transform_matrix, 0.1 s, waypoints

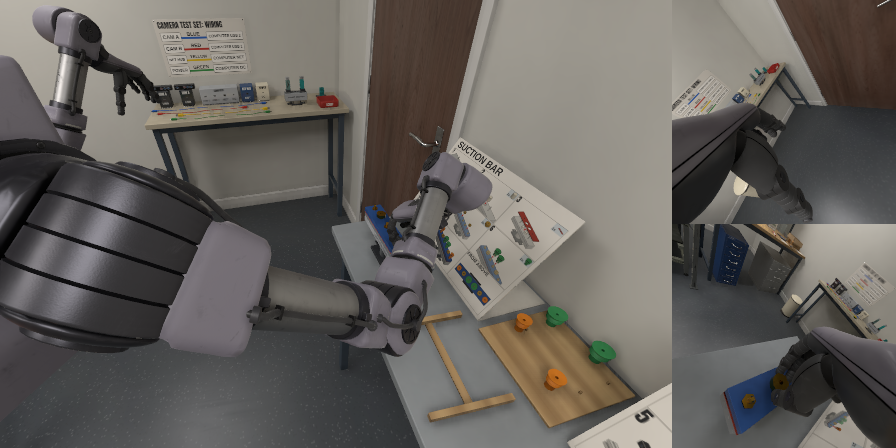R 552 -365 108, 0 0 -100, 31 95 0, 18, tips 14 30 124, 22 64 125, 5 61 125, -12 43 55, -28 40 51. L 592 425 346, 0 0 -100, -100 0 0, 96, tips 15 12 123, 26 -105 124, 5 -106 125, -16 -106 122, -40 -102 103. Base. Camera -51 -409 623, 74 27 -62, 35 -94 1
right matrix: -0.950 0.313 0.005 0.552 0.313 0.950 -0.001 -0.365 -0.005 0.000 -1.000 0.108; gripper: 0.018; thumb: 0.014 0.030 0.124; index: 0.022 0.064 0.125; middle: 0.005 0.061 0.125; ring: -0.012 0.043 0.055; little: -0.028 0.040 0.051
left matrix: 0.000 -1.000 0.000 0.592 -1.000 0.000 0.000 0.425 0.000 0.000 -1.000 0.346; gripper: 0.096; thumb: 0.015 0.012 0.123; index: 0.026 -0.105 0.124; middle: 0.005 -0.106 0.125; ring: -0.016 -0.106 0.122; little: -0.040 -0.102 0.103
base: 0.000 0.000 0.000

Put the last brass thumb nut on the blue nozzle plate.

right matrix: -0.896 0.444 -0.004 0.550 0.444 0.896 0.001 -0.363 0.004 -0.001 -1.000 0.106; gripper: 0.002; thumb: 0.018 0.063 0.110; index: 0.021 0.045 0.118; middle: 0.005 0.047 0.118; ring: -0.012 0.042 0.057; little: -0.027 0.040 0.051
base: 0.000 0.000 -0.001
